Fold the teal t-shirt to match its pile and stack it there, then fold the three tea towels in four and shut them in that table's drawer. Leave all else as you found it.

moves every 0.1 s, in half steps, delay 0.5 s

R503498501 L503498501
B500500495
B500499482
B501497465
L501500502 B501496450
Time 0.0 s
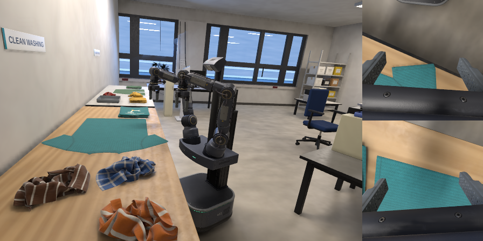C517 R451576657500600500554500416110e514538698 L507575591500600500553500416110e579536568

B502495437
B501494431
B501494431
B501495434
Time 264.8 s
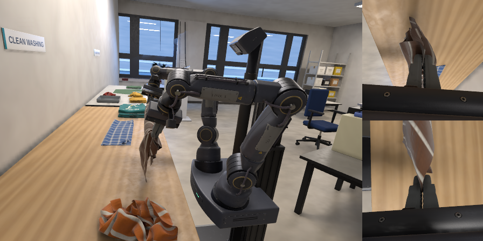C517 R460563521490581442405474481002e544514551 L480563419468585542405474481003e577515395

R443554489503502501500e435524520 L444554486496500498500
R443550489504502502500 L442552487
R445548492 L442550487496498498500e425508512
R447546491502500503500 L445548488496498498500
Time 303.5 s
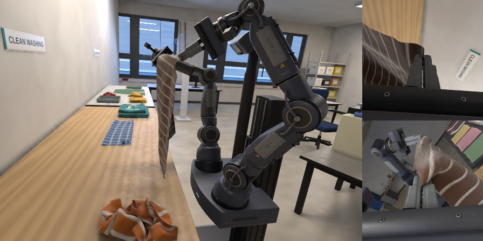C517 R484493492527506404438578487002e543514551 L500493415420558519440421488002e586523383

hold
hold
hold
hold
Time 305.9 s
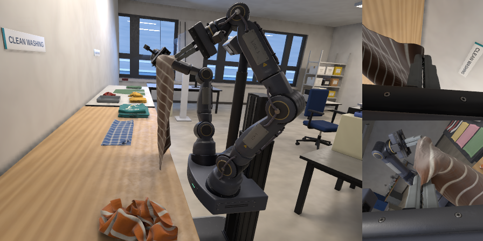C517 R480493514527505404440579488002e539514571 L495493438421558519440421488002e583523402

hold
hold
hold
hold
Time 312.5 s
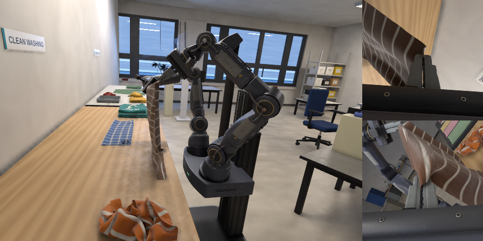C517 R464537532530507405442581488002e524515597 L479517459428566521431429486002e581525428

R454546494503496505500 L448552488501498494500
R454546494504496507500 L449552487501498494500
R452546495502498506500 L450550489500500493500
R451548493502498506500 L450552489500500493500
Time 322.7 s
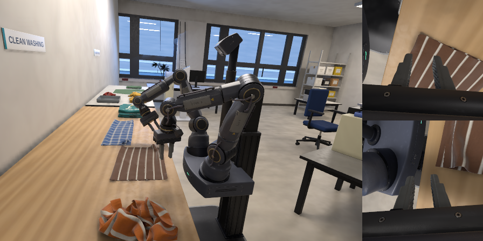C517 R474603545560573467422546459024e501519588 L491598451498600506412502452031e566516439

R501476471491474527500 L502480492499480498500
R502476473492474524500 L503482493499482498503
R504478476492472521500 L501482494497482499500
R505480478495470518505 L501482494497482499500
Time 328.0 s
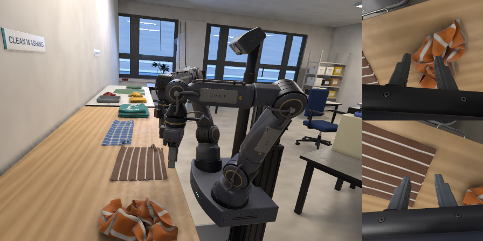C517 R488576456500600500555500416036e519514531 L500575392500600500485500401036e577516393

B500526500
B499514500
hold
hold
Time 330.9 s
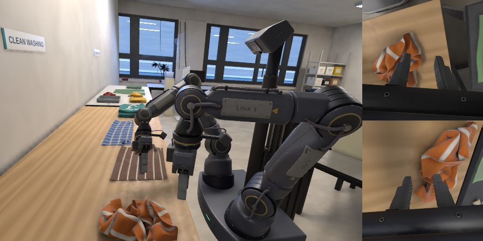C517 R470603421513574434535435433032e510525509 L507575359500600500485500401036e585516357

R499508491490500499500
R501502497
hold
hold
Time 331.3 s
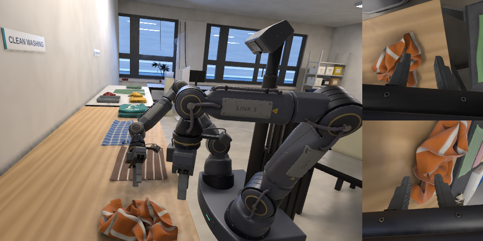C517 R466611414516560422536422448035e499534511 L507575359500600500485500401036e585516356

hold
hold
hold
hold
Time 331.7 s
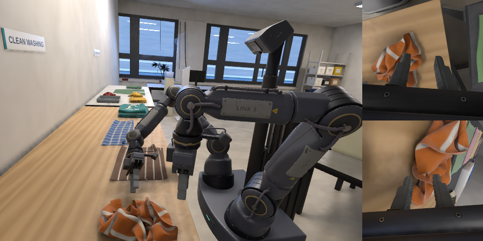C517 R465613411517553417536418455030e494540513 L507575359500600500485500401036e585516356

hold
R502500499
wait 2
R503498501
R503498501500498500500
R502500499499496503500
R501504494500492504500
R502508492499488506500
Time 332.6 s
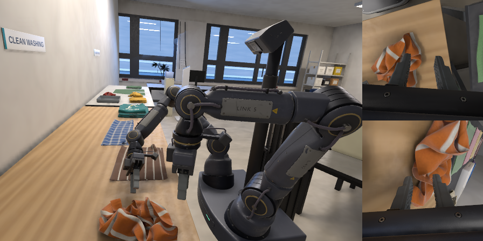C517 R465614411517553417536418455030e494540513 L507575359500600500485500401036e585516356

R502510489497484507500
R504510488496482509500
R503508486498482508500
R505504485498486508500
R504504483497488507500
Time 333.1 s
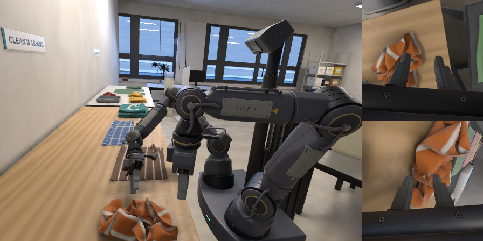C517 R466614410520553418540419457030e493541512 L507575359500600500485500401036e585516356

R506504484
R506502484
R508500483501500502500
R510498482
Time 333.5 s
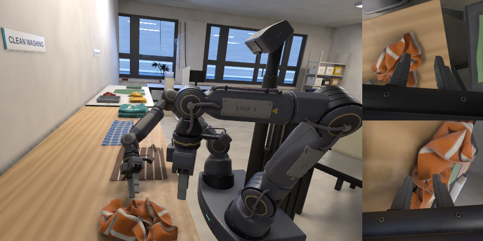C517 R466616407526553419548420463030e490544510 L507575359500600500485500401036e585516356

R508496483
R506490487
R505486490
R506482491
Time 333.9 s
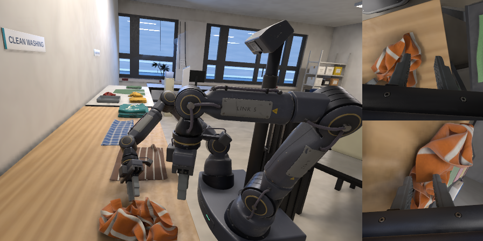C517 R467617403528553420552421466030e487546507 L507575359500600500485500401036e585516356

R507486496
R506490498
R503494501
R502496499
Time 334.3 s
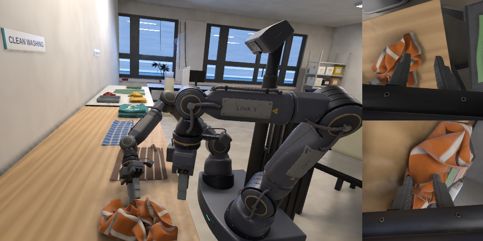C517 R468616401528553420552422466030e487545505 L507575359500600500485500401036e585516356

hold
hold
hold
R506502498
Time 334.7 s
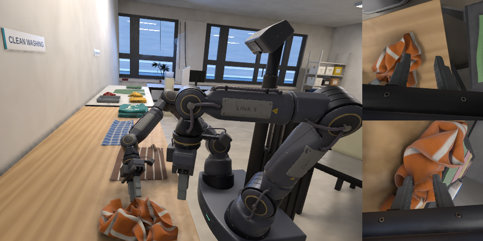C517 R469614400528553420552422466030e488544504 L507575359500600500485500401036e585516356

R510504494
R513504491
R512504492500500500494
R508500495
R507496496500500500488
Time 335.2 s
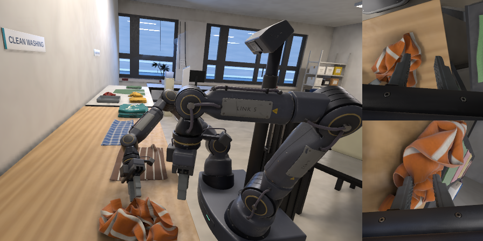C517 R469614399528553420552422466030e488544504 L507575359500600500485500401036e585516356

R507494496
R507494496500500500493
R505492497
R505492497500500500497
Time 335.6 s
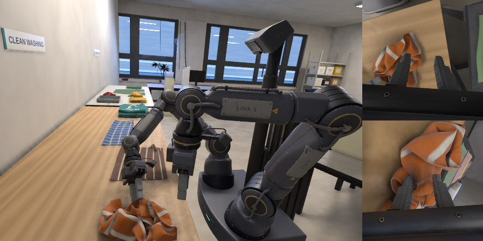C517 R471615398528553420552422466028e488544504 L507575359500600500485500401036e585516356

R505494497
R505496497500500500495
R506496498
hold
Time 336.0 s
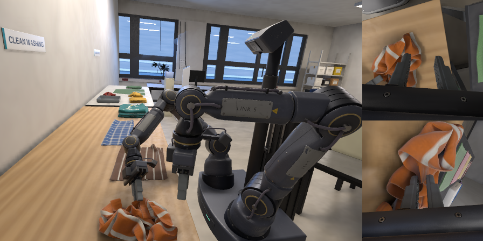C517 R472614396528553420552421466011e488544503 L507575359500600500485500401036e585516356

hold
R502498499
hold
hold
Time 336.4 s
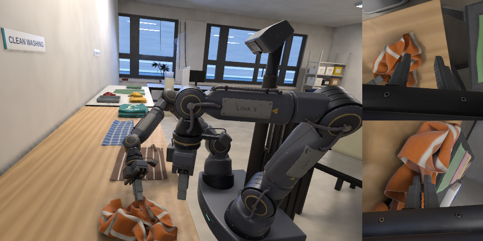C517 R473613396528553420552421466003e489543502 L507575359500600500485500401036e585516356

hold
R496484512 L501502502500508500500
R492466521 L499508503500516500500
R489452531 L499512506500522500500
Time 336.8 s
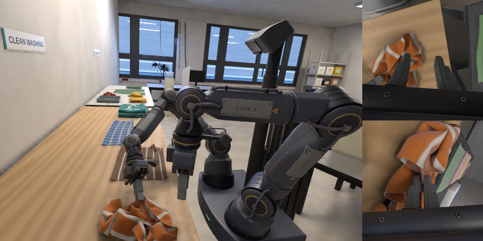C517 R473613395528553420552421466003e489543502 L507575359500600500485500401036e585516356

R489450531501502497500 L499512506500526500500
R492462529505510490500 L500512504500522500500
R499474524511518484500 L500510504500516500500
R501482521513524480500 L500508504501514502500
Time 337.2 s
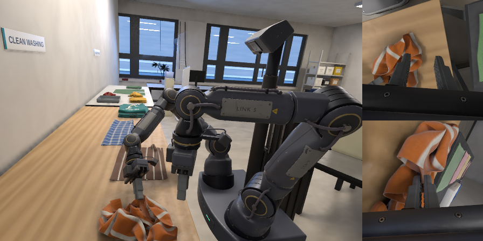C517 R472611397528553420552421466003e489542503 L507576359500600500481500402036e585516357

R503484519513524480500 L500506504501512502500
R502486518512524478500 L502506503500512500500
R504484517512522478500 L502506503498512501500
R504486517513522480500 L501506502498512501500
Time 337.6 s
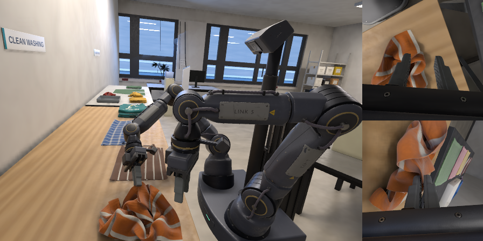C517 R470602403527554420546420462003e495537506 L506579360500600500466500406036e584516357

R504486514513524480500 L501504502500512500500
R505488511515524479500 L499504503500512500500
R505490511515524479500 L499504503500512500500
R506492510513522480500 L499504503500512500500
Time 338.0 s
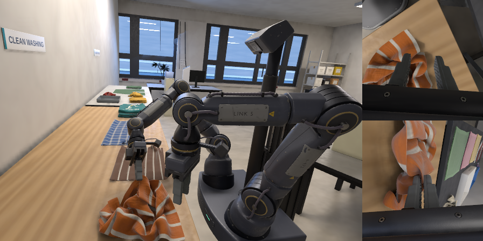C517 R470599406522558421526419448003e501531507 L506580360500600500457500410036e584516357

R508492512513524480500 L501504502500512500500
R508492512513524480500 L502504503500512500500
R509490513512524478500 L502506503500512500500
R509492513512522478500 L500506504500512500500
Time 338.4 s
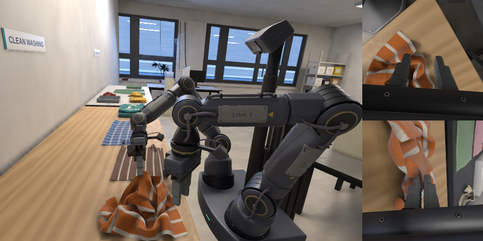C517 R471597409518563424505422437003e507526506 L506582361500600500450500414036e584516358

R507496515513522480500 L500506504500512500500
R509496513513524480500 L500506504500512500500
R510496515513524480500 L500506504501512502500
R509498518513524480500 L500508504501514502500
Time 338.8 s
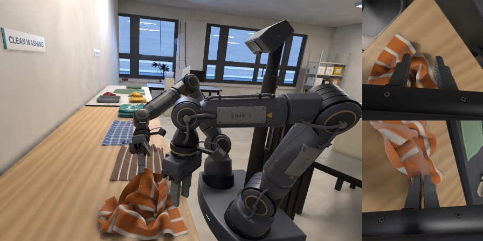C517 R472595411515567427482430431003e512522505 L506583361500600500442500418036e583516358

R508498521513524480500 L500510504500516500500
R508500523514524481500 L500512504498518501500
R509502525515524483500 L499512506498518501500
R513504527514526484500 L502514506500520500500
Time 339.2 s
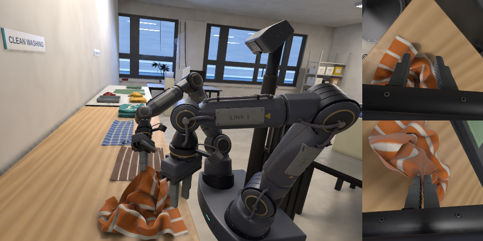C517 R473594414513572431461440430003e516520504 L505584362500600500435500424036e583515358

R516506528514526484500 L500514507500520500500
R518508529514526484500 L500516507500520500500
R518510529515526483500 L498516508500522500500
R518510531515526483500 L499518510500522500500
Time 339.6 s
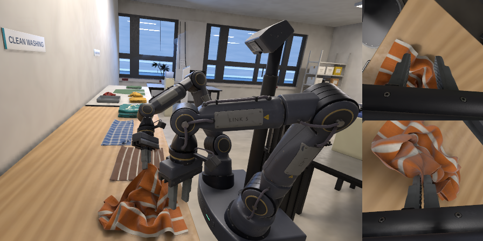C517 R475595418512576437441454433003e520518503 L505587362500600500427500432036e582515359

R520510532514526484500 L501520509500520500503
R522512534514526484500 L501520509500520500500
R520514532514526484500 L500522507500522500500
R518520536516526485500 L498524508501522502495
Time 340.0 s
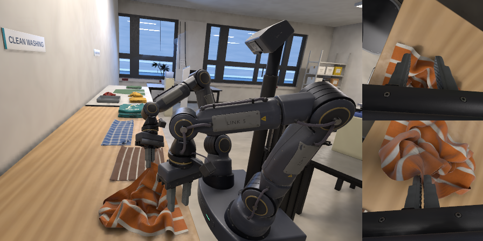C517 R478596424510581442425468442003e525516504 L505590364500600500418500443036e581515360

R518526536519526488500 L498524511501522502500
R520536539520526490500 L498526511498524501500
R519540538518526491500 L499526510498524501505
R517534530515520493500 L500522507500518500500
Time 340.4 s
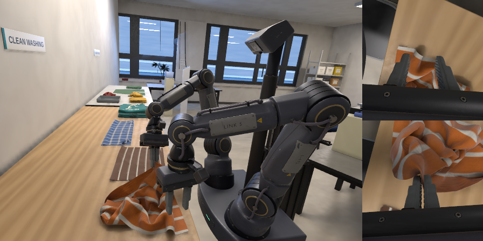C517 R482599431509586450411485457003e531514506 L504595366500600500409500459039e579514361

R515522519510514496500 L500514504500512500500
R509510511505508497500 L501506502500506500500
hold
R501500502500500500500
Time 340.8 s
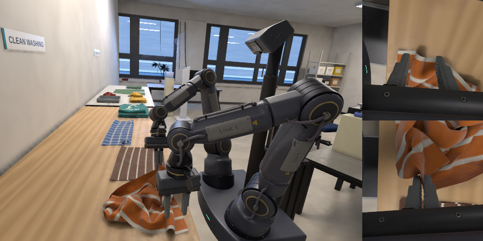C517 R485605438508591459404495471003e533514506 L503600367500600500404500472035e577513363

hold
hold
hold
hold
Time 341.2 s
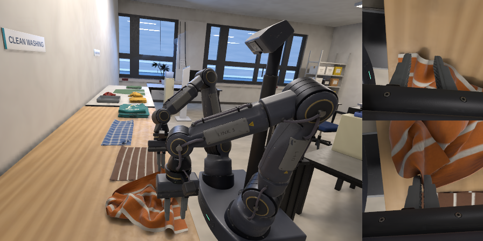C517 R487609442508593464402500480003e533514506 L503603368500600500402500480034e575513364

hold
hold
L502500499
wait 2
L503498501
L508502509
L517506523501502502500
L525516539
L528526548500502500500
L530534550500502500500
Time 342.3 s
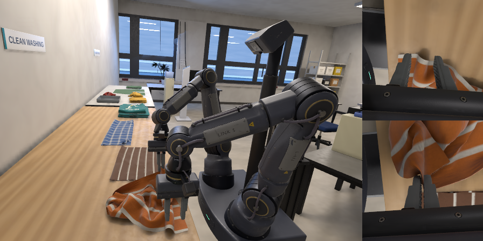C517 R487610442507593463402500480003e533514506 L503603368500600500402500480034e575513364

L527538547500504500500
L523542535500504500500
L516544525
L510548515500502500500
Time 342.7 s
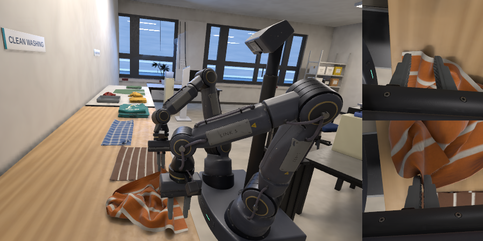C517 R487609442507593463402500480003e533514506 L507605373500600500402500481034e577513363

L506550506e464492533
L504546502
L501534502
L503522501
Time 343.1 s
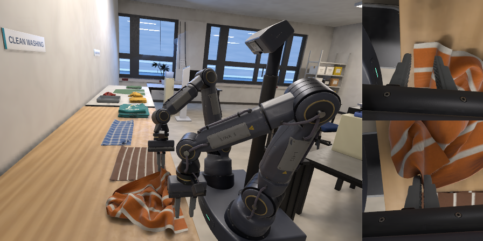C517 R487610442507593463402500480003e533514506 L511613381500600500401500483034e575513364

hold
L503504501
hold
hold
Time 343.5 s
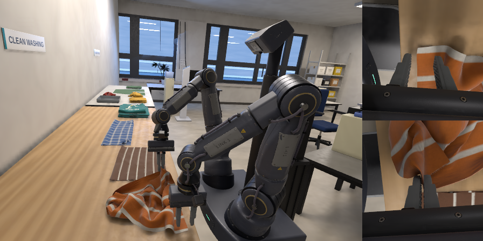C517 R487610442507593463402500480003e533514506 L512624383500600500401500484034e567511371

L500504500502500499495
L497502499502500499490
L496502498
L494502499500500500486
L496502498
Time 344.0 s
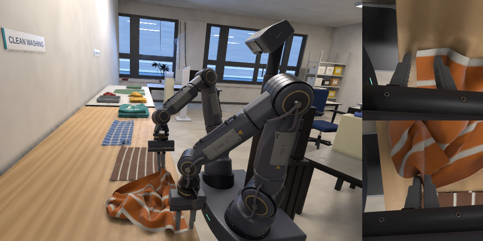C517 R487610442507593463402500480003e533514506 L512625383499600500401499484033e566511371

L499502498499500498493
L497502499
L496502498500500500495
L496502498
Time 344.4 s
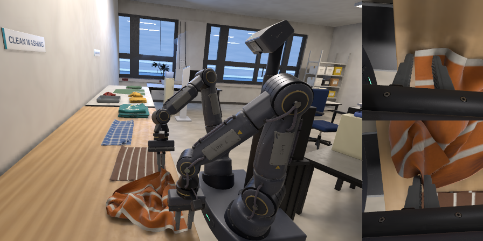C517 R487610442507593463402500480003e533514506 L511625383499600500401499484022e566511372

L496502498500500500496
L496502498
L496502498
hold
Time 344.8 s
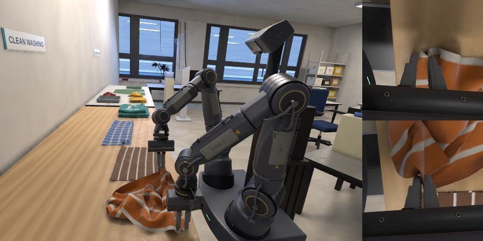C517 R487610442507593463402500480003e533514506 L510625383500600500401500484012e564511372

hold
hold
hold
hold
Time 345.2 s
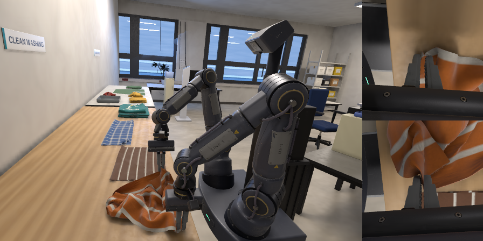C517 R487610442507593463402500480003e533514506 L509625382500600500401500484007e564511373

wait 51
L502500499
L500498500
L501496502
hold
L503496501500500500495
hold
hold
hold
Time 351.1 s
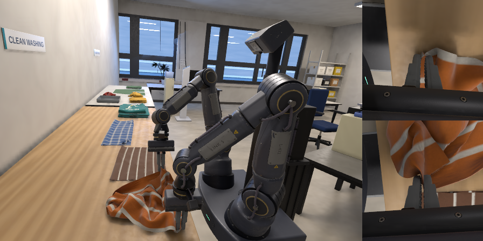C517 R487610442507593463402500480003e533514506 L508625382500600500401500484006e564511373

hold
hold
hold
L498476501503500501500
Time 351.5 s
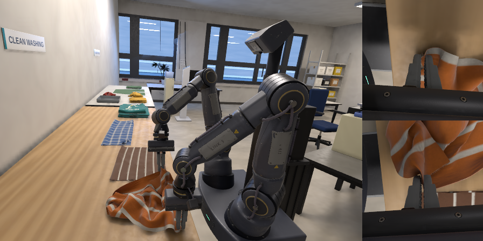C517 R487609442507593463402500480003e533514506 L509625382500600500401500484005e564511373

L492450505504498502500
L482428509506496501500
L475424513507496500500
L469434518510496501500
L465454523508496502500
